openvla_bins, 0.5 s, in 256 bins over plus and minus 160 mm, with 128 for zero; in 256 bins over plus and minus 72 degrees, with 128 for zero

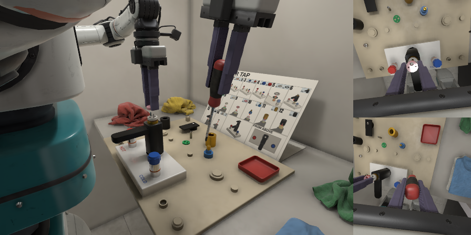R 87 -69 391, -9 85 52, 52 49 -70, 29. L -75 -40 563, 2 93 36, 53 30 -80, 30. Base. Camera 382, -2 -93 -36

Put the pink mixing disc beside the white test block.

128 128 128 128 128 128 1 123 114 170 129 127 128 1 128 128 128
